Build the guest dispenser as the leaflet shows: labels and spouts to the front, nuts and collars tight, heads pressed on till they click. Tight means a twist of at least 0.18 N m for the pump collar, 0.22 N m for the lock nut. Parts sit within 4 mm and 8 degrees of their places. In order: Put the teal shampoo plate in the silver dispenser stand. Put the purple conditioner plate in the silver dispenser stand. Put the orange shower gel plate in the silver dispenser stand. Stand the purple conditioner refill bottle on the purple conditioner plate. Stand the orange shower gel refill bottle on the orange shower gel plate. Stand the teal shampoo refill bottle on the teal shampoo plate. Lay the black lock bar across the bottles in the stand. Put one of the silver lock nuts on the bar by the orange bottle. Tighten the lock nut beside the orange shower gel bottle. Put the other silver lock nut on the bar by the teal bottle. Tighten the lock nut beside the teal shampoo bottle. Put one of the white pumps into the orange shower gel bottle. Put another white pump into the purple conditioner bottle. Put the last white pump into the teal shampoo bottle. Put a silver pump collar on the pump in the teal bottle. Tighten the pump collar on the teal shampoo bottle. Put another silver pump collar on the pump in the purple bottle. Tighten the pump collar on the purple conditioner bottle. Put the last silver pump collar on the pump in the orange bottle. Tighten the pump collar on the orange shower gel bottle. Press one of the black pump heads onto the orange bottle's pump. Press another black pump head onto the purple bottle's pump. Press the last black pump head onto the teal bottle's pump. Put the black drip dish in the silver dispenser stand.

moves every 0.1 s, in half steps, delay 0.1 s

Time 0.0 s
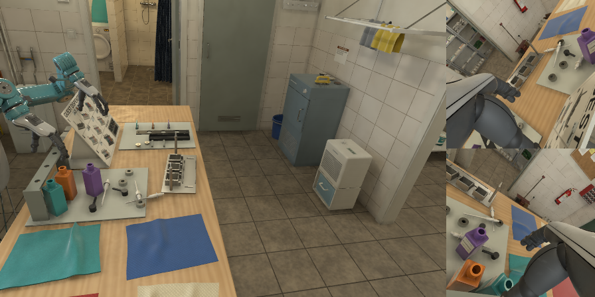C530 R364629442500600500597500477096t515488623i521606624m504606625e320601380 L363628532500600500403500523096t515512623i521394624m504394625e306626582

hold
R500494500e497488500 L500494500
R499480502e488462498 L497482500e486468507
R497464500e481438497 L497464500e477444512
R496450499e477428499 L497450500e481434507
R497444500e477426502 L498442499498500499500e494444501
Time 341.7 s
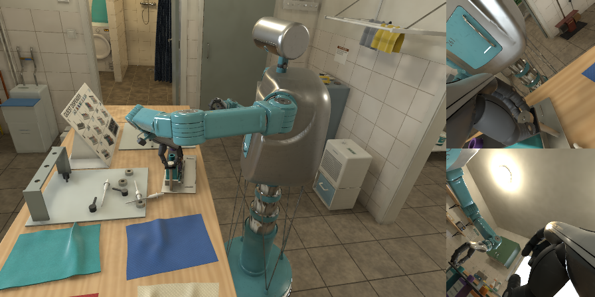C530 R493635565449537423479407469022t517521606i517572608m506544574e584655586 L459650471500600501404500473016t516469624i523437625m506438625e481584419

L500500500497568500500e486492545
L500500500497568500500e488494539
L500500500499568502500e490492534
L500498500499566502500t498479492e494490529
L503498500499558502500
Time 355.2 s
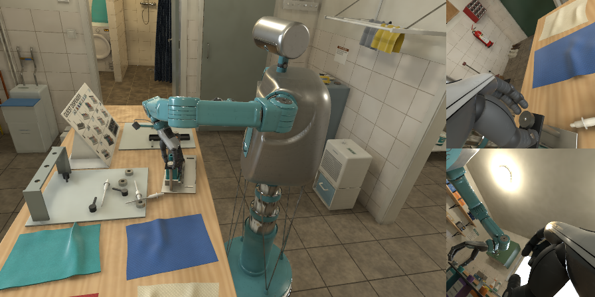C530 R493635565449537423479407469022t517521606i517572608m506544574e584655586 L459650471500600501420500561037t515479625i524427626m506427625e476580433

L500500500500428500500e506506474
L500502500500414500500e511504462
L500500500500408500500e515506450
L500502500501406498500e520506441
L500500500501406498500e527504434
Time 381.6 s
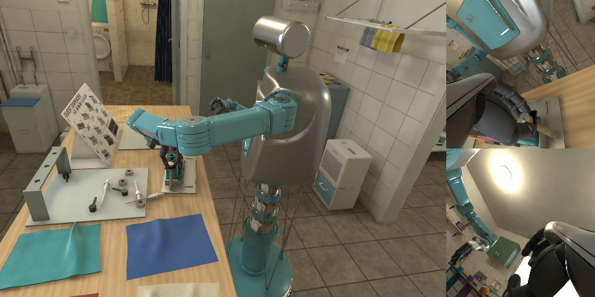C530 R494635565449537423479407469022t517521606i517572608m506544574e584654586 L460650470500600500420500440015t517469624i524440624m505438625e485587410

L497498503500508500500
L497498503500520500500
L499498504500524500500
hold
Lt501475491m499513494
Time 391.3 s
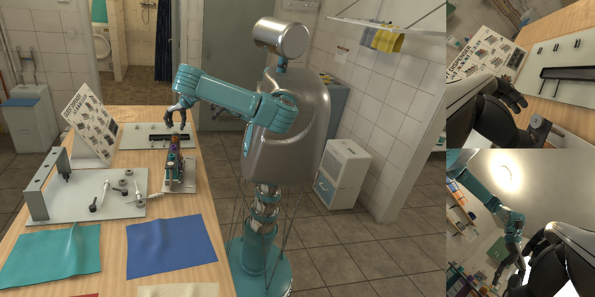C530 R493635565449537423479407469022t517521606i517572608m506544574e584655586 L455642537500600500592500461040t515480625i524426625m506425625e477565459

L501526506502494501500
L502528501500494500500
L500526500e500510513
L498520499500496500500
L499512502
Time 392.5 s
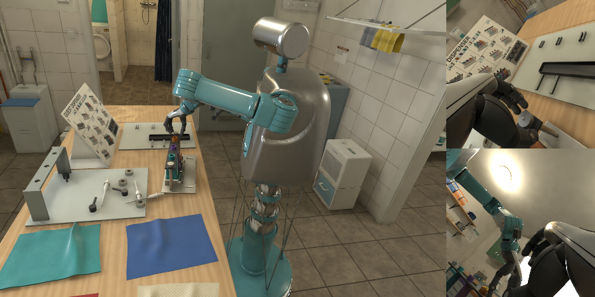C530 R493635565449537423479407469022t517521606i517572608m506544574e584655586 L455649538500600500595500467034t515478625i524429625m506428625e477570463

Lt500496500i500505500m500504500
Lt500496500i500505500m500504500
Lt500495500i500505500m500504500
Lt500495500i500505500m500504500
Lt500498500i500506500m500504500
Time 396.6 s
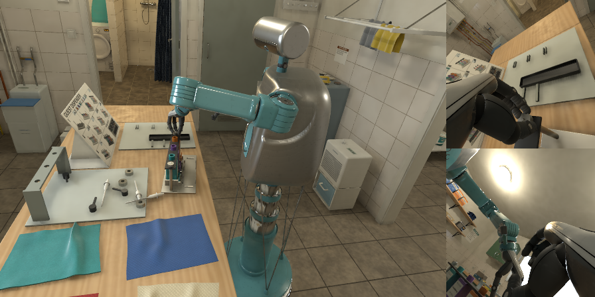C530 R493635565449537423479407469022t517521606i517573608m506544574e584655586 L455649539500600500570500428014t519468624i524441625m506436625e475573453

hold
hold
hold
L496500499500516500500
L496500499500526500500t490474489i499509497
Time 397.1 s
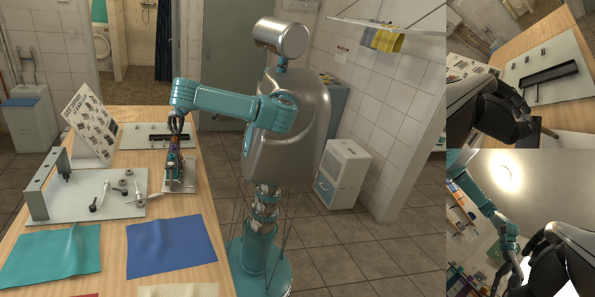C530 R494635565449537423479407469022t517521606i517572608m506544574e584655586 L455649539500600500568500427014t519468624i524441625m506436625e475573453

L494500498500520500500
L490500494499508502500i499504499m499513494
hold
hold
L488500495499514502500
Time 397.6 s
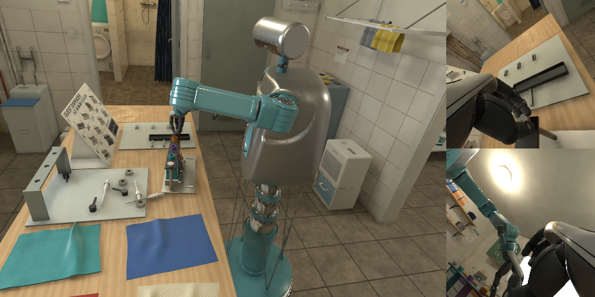C530 R494635565449537423479407469022t517521606i517572608m506544574e584655586 L456650539500600500559500419011t516466624i523444624m506436625e475573452

L487500494499524502500
L487500494499518502500
L488498495500508500500m499515494
L490498497
hold
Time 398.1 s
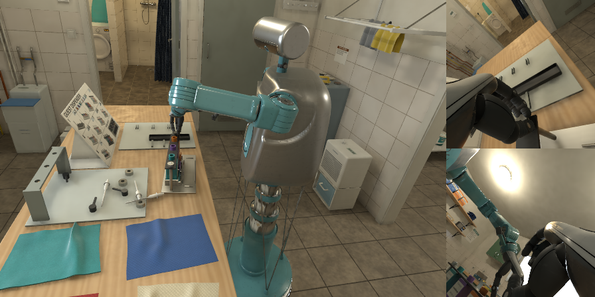C530 R494635565449537423479407469022t517521606i517572608m506544574e584655586 L456650539500600500549500413008t517464623i522446623m506435625e475573451

Lt491479490i500500499m500516492
Lt495489496i501500500m500509497
Lt500501500i500500501m500501500
Li500499500m500499500
L493500496t499501500i500498500m500498500
Lt498501500i500497500m500498500
Lt498502500i500496501m500497500
Lt497511500i501486501m500492500
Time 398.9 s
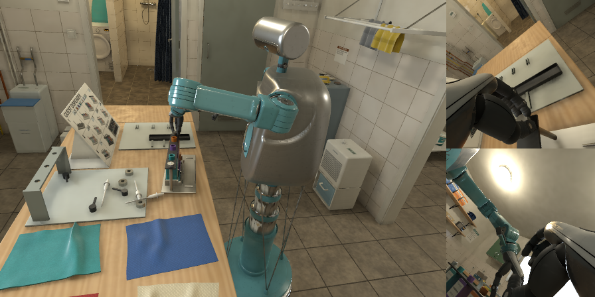C530 R494635565449537423479407469022t517521606i517572608m506544574e584655586 L455649539500600500548500412013t518467624i523445623m506432625e475573451

Lt496515500i501480502m500492500
Lt496516500i500479501m501495500
Lt499506501i500491501m501500500
Li500500501
Lt501497500i500504500
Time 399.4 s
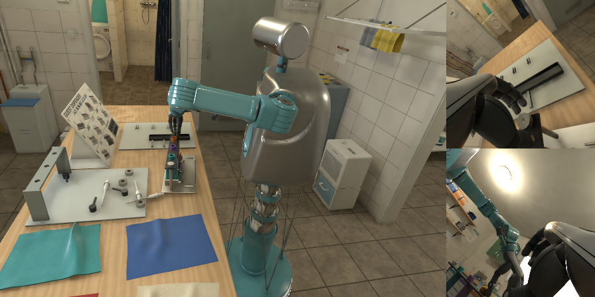C530 R493635565449537423479407469022t517521606i517572608m506544574e584655586 L454649538500600500549500413043t515482624i524423625m506426625e475573450

hold
hold
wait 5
L502490501
L502476501
L498454499e504468495
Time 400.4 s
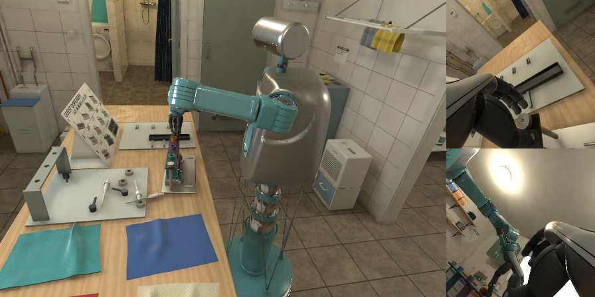C530 R493635565449537423479407469022t517521606i517572608m506544574e584655586 L455649539500600500549500413038t515480624i524427625m507426625e475573450

L495440493502498501500t500501500i500499500e507460488
L489440473504490498500e510460464
L485450446508482496500i500499500m500499500
L479470422511474496500t500501500i500499500
L475490409514470496500t500502500i500499500m500498500
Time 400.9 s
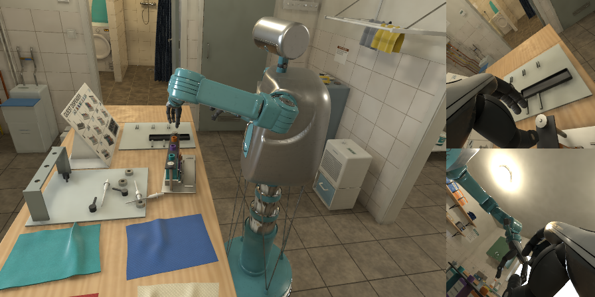C530 R494635565449537423479407469022t517521606i517572608m506544574e584655586 L453636533501600503555502416039t515480624i524426625m507426625e477564443

L473502404514468493500i500499500
L473504407514468493500i500498500e523516410
L472506409514468493500m500499500e528518417
L472508409514468496500t500502500i500498500m500498500e532524418
L472510409514468496500e537526421
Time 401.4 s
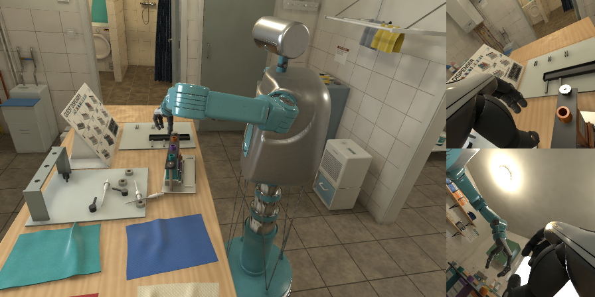C530 R493635565449537423479407469022t517521606i517572608m506544574e584655586 L446634509503599517576509436043t515482624i524424625m507424625e483567418

L472506409515468494500i500499500e540522427
L476506407514468493500i500499500
L477500405512468495500t500502500i500498500m500499500
L477502405512468495500i500499500
L478502408514468496500t500502500i500498500m500498500
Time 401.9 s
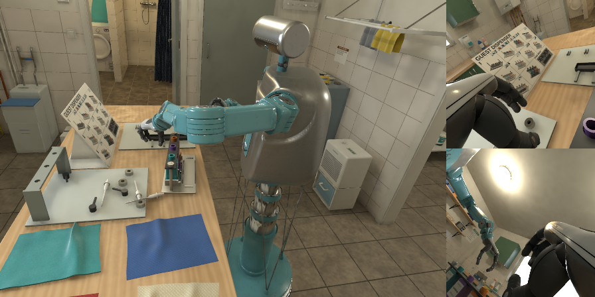C530 R494635565449537423479407469022t517521606i517572608m506544574e584654586 L439636485500595530592512463046t515484624i524422625m507422626e494574399

L479512412515468494500
L484522419515468494500t500502500i500498500m500497500
L488532430514468496500t500503500i500497500m500497500
L493544440512466495500i500498500
L500556448514466493500t500504500i500496500m500496500
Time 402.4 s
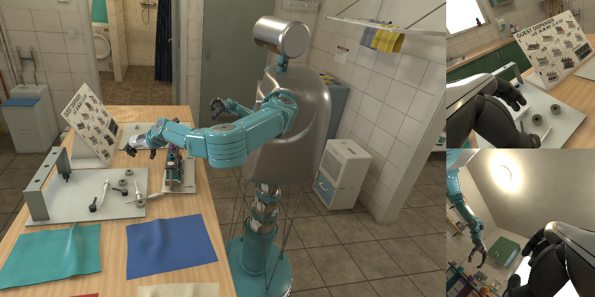C530 R493635565449537423479407469022t517521606i517572608m506544574e584654586 L434640463494590542599510493052t515487624i524420625m507419626e507581387

L503560453515468494500t500502500i500498500m500498500
L503562456514468496500t500505500i500495500m500495500
L500560456514468496500t501502500i500498500m500499500
L501556462512470495500t501505500i500495500m500495500e508520496
L501550467511474496500t500502500i500498500m500499500e504516498
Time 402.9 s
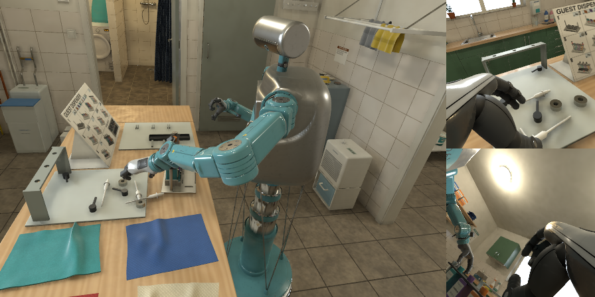C530 R493635565449537423479407469022t517521606i517572608m506544574e584654586 L434655451484585550597504523062t515491624i524415625m507414626e513589383

L501536474507482498500t500504500i500497500m500496500
L500524482504488498500i500498500
L501510493503494500500
hold
L500500500
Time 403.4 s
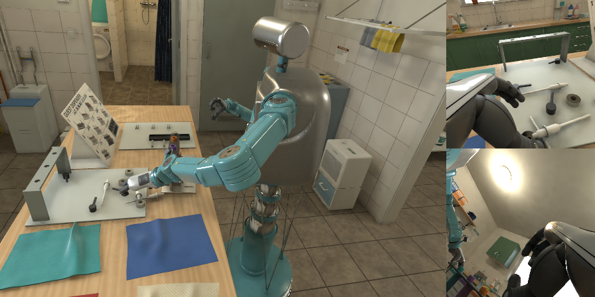C530 R493635565449537423479407469022t517521606i517572608m506544574e584655586 L434663445478582553593500538069t515495624i524411625m507411626e514592383

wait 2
Li500499500m500501500
Lt500504501i498495501m499513497
Lt500510500i495489500m498534481
Lt500514499i493488499m499541463
Lt500513498i493489498m500532458
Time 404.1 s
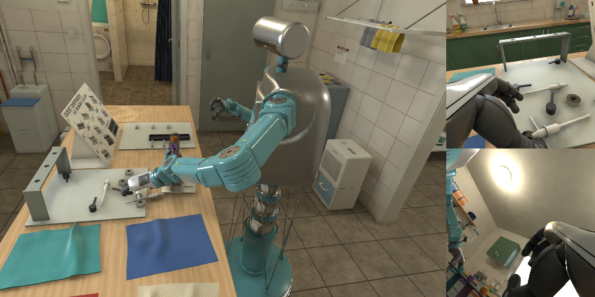C530 R493635565449537423479407469022t517521606i517572608m506544574e584655586 L434663445478582553593500538068t515502625i521403626m505434615e514592383

Lm501514470
Lt500503499
Lm501501494
Lm500500496
hold
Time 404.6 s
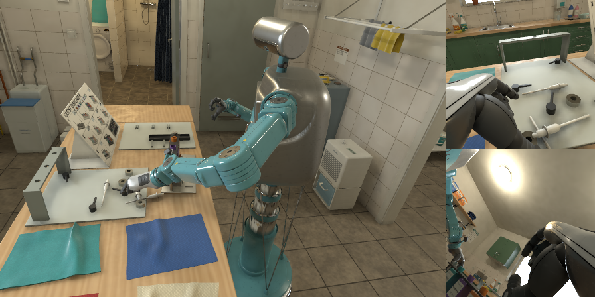C530 R493635565449537423479407469022t517521606i517572608m506544574e584655586 L434663445478582553593500538070t515512623i515396624m506457577e514592383

Lm500500498
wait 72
Lt500498501i500502501
L500508503t500494502i500503501
L498516506498500499500t500489503i500506502m500500499
L496522507t500495501i500501500m500499500
L498524509t500493500i500505500m500499500
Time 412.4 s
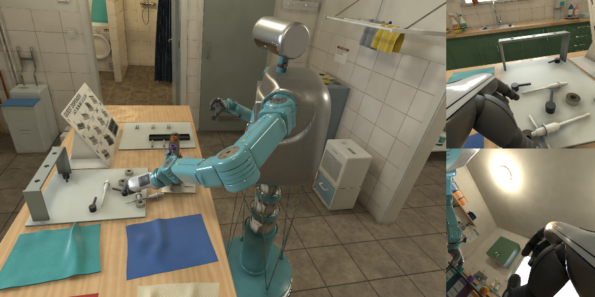C530 R493635565449537423479407469022t517521606i517572608m506544574e584655586 L434665446478582553593500538064t515507624i515399625m506457574e513593384

L499526510498498499500t500491499i500509499m500500501
L499524510t500491499i500507499
L497524510t500490499m500501500
L495524509t500489500i500506499
L495522512t500488500i500511500
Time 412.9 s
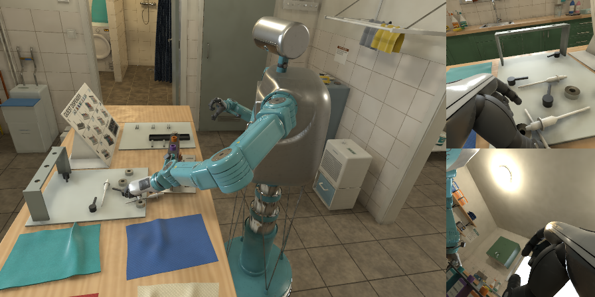C530 R493635565449537423479407469022t517521606i517572608m506544574e584655586 L433671448479583552592500539046t515494624i515410626m506456575e510596386

L497522510t500488500i500512500
L497520510t500490500i500512500
L496518507t500496500i500508500
L496510505m500500499
Lt500502500m500499500
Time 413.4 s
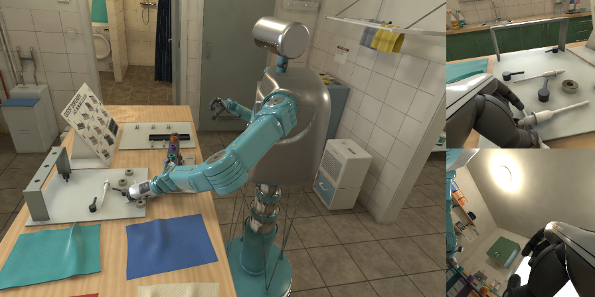C530 R493635565449537423479407469022t517521606i517572608m506544574e584655586 L432677450479583552592500538023t515479624i515426625m506457574e507600389

Lt500497500i500504500
Lt500499500i500501500m500500501
Lt500494499i500507499m500500499
Lt500498500i500503500m500501500
Lt500496500i500505500m499500500
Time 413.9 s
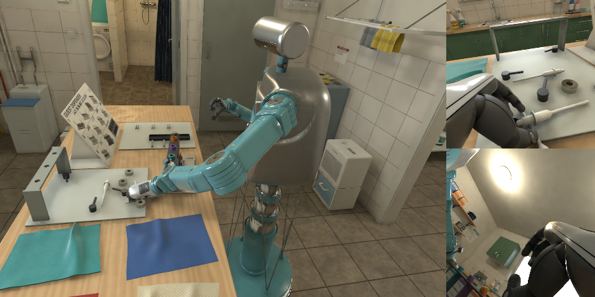C530 R493635565449537423479407469022t517521606i517572608m506544574e584655586 L432677451479583552592500538019t515478624i516430625m506456574e507600389

Li500503500m500500501
Lt500496500i500505500
Lt500496500i500505500
Lt500496500
Lt500496500i500505500
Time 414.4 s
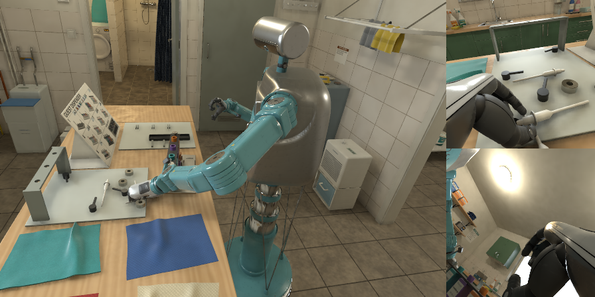C530 R493635565449537423479407469022t517521606i517572608m506544574e584655586 L432677451479583552592500538011t515473624i516436625m506457574e507600389

Lt500496500i500505500
Lt500496500i500505500
Lt500496500i501505500
Lt500496500i501506500
Lt500497499i501505498m500500499
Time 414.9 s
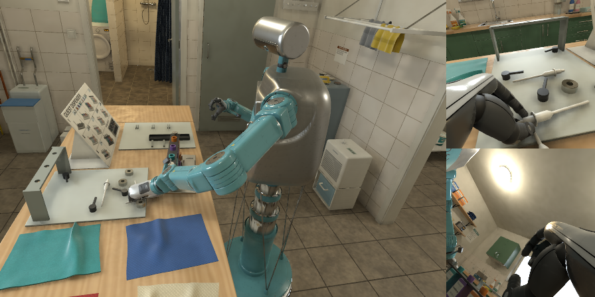C530 R493635565449537423479407469022t517521606i517572608m506544574e584655586 L432677451479583552592500538003t516468624i516442626m506457574e507600389

Lt500491497i501510496m500500497
Lt501485494i502514493
Lt502484494m500500497
Lt502484495i502514495m500500497
Lm500500497
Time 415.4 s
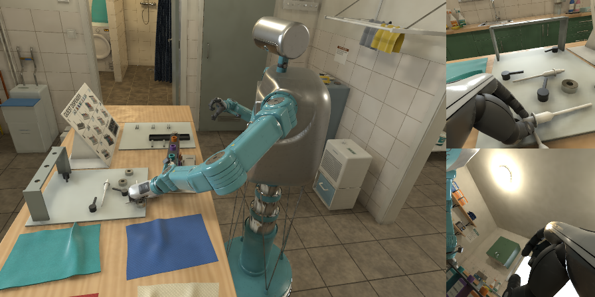C530 R493635565449537423479407469022t517521606i517572608m506544574e584655586 L432677451479583552592500538001t515466624i516445625m506456572e507600389

Lm500500497
Lm500500497
hold
L500498500m500500497
L500494500
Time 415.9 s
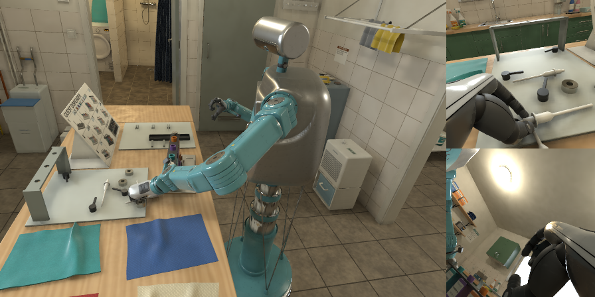C530 R493635565449537423479407469022t517521606i517572608m506544574e584655586 L432677451479583552592500538001t515466624i516445625m506456567e507600389

L500488500m500500497
L500484500
L500482500
L500482500m500499498e500484497
L501486498
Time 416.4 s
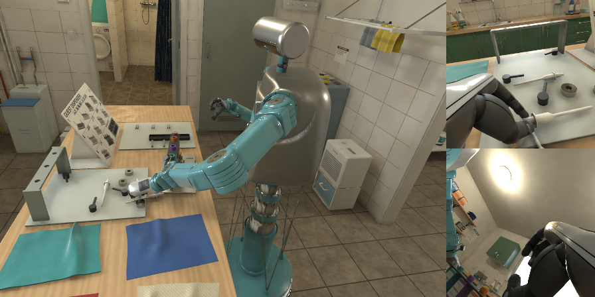C530 R493635565449537423479407469022t517521606i517572608m506544574e584655586 L432674451479583552592500538001t515466624i516445625m507456564e507599388

hold
L500498500
hold
hold
L500488500
L500474500
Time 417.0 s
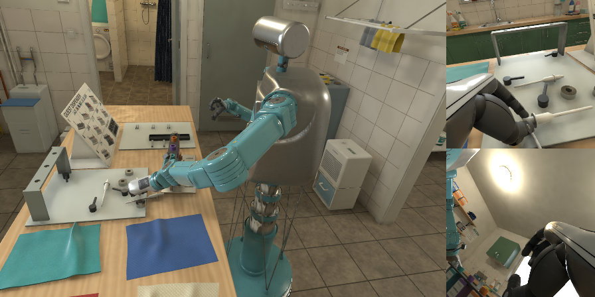C530 R493635565449537423479407469022t517521606i517572608m506544574e584654586 L432672451479583552592500538001t515466624i516445625m507455562e507597388

L500452500
L500436503500502500500t503484495
L501432506496510507500
L501438508491520514500
L499446510490524518500
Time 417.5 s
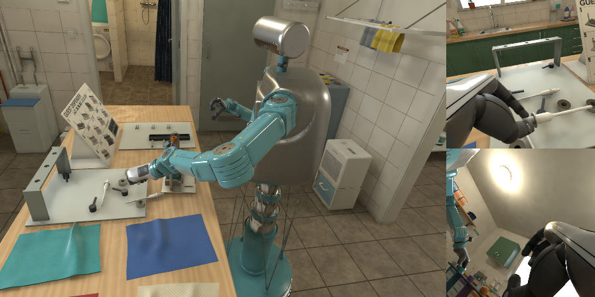C530 R493635565449537423479407469022t517521606i517572608m506544574e584654586 L432658451478583551594504534001t515466624i516445625m507455562e510592385

L499448510489526519500
L498448512488528521500
L498448514488528521500
L496448515488528521500
L495448512489528522500e507480495
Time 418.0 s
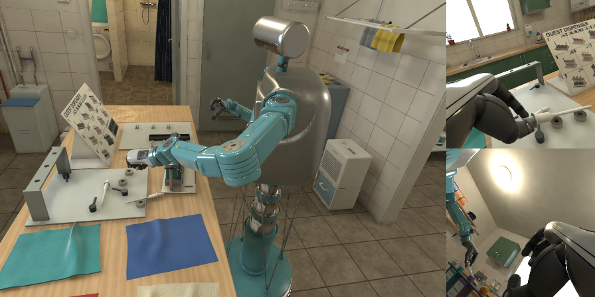C530 R493635565449537423479407469022t517521606i517572608m506544574e584654586 L432644454475584547597524509001t515466624i516445625m507455562e514588383

L495450512489528522500
L498450514489528519500
L500452518489528519500
L500456521488528521500
L502462523488528521500
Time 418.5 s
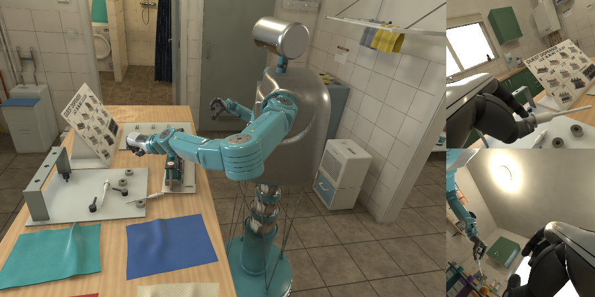C530 R493635565449537423479407469022t517521606i517572608m506544574e584655586 L431631458470584545589541481001t515466624i516445625m507455562e516583381

L504466524489528519500
L505470525489528519500
L504472527488526521500
L507474526489526522500
L508478528490528521500
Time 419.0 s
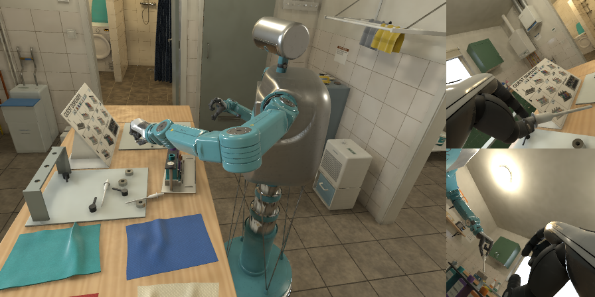C530 R493635565449537423479407469022t517521606i517572608m506544574e584655586 L432622465465583543572553455001t515466624i516445626m507455562e514579382

L508480528489528519500
L508480528488528521500
L510480532488528521500
L511480533488528521500
L511480533488528521500
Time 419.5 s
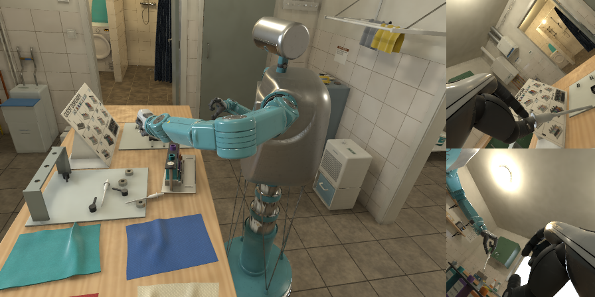C530 R493635565449537423479407469022t517521606i517572608m506544574e584655586 L434617473461581544546559434001t515466624i516445625m507455562e511572385

L508480530489528519500t504485495
L508480530489526519500
L510482532488526521500
L511484533488528521500
L511484533488528521500
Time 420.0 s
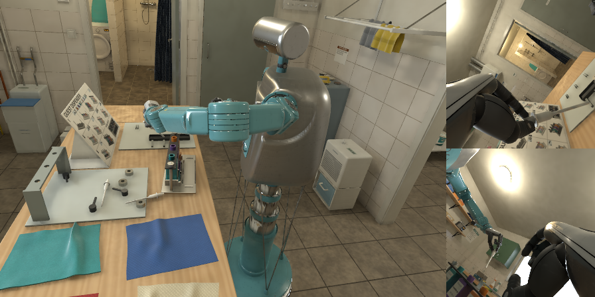C530 R493635565449537423479407469022t517521606i517572608m506544574e584655586 L437611481457578546516556419001t517466624i516445625m507455562e506565390

L511486533488528521500
L511488533489528519500
L510488535489528519500e479492522
L513492537488526521500
L518496544488526521500
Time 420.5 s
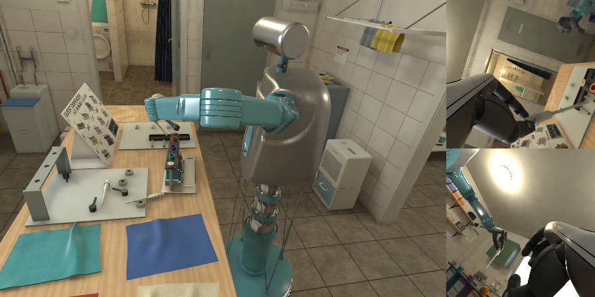C530 R493635565449537423479407469022t517521606i517572608m506544574e584655586 L439608490454575548485547413001t517466624i516445625m507455562e501561396

L524498552488528521500
L528500554488528521500
L530504554489528519500
L532508553489528519500
L532510553488528521500t501485495
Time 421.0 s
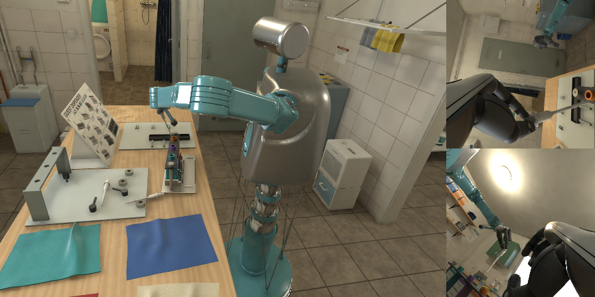C530 R493635565449537423479407469022t517521606i517572608m506544574e584655586 L446608504453571552455532416001t517466624i516445625m507455562e495557404

L530512554488528521500
L528512554489526519500
L526512550490524518500
L524512543492522516500
L517508533493516512500
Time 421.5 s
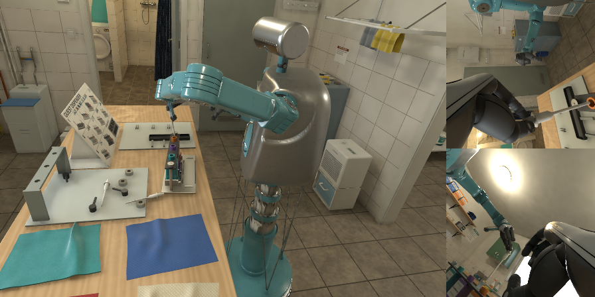C530 R493635565449537423479407469022t517521606i517572608m506544574e584655586 L454611518453569556432513427001t516466624i516445625m507455562e489554415

L510502522495510509500
L507498511
hold
hold
hold
L502502501499500502500
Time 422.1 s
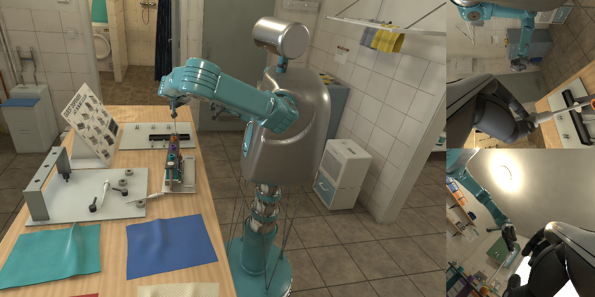C530 R493635565449537423479407469022t517521606i517572608m506544574e584655586 L456612522453568557427507432001t516466624i516445625m507455562e487552420

L500502503498500506500
L502502504496500507500
L503504503496500507500
L504508501
L503512500497500503500
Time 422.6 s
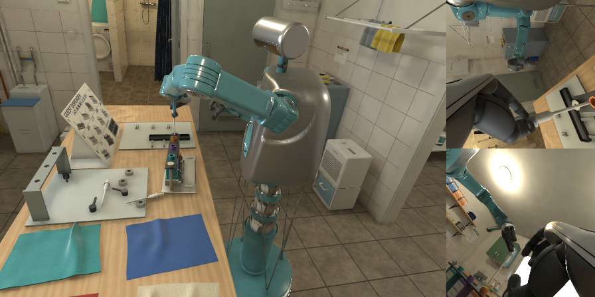C530 R493635565449537423479407469022t517521606i517572608m506544574e584655586 L456612523450567555427502432001t516466624i516445625m507455562e488551421

L500516500
L502518501
L502524501
L501532498
L500536500
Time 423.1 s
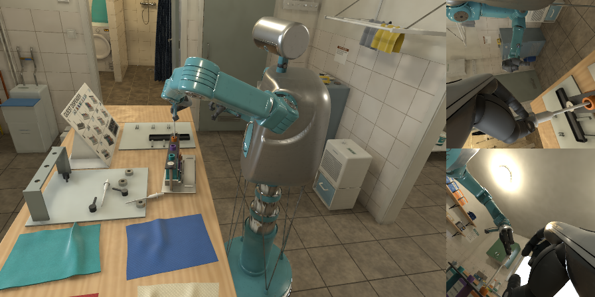C530 R493635565449537423479407469022t517521606i517572608m506544574e584655586 L457617523449567555427501432001t516466624i516445625m507455562e486553422

L500540500
L502542501
L503544500
L503544500
L502540501
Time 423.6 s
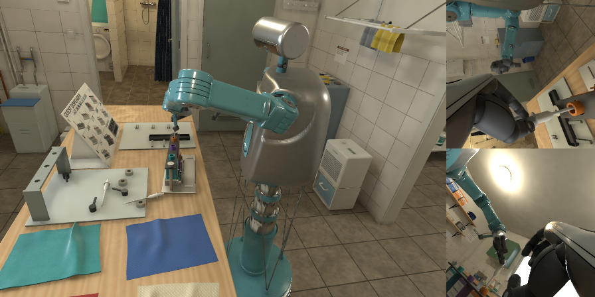C530 R493635565449537423479407469022t517521606i517572608m506544574e584655586 L457627523449567555427501432001t516466624i516445625m507455562e483560422

L500534503
L499528502
L498516499
hold
hold
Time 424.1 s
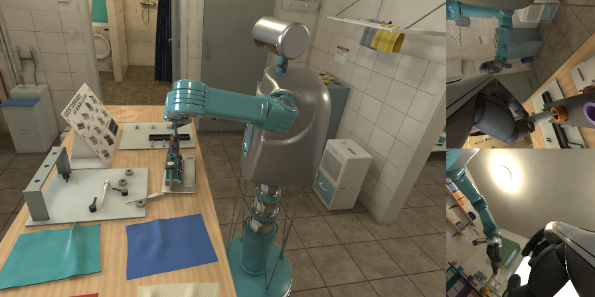C530 R493635565449537423479407469022t517521606i517572608m506544574e584655586 L457636523449567555427501432001t516466624i516445625m507455562e481566423

hold
L499504502
L499510502
L497514500
L497518500t500485495
L498520499
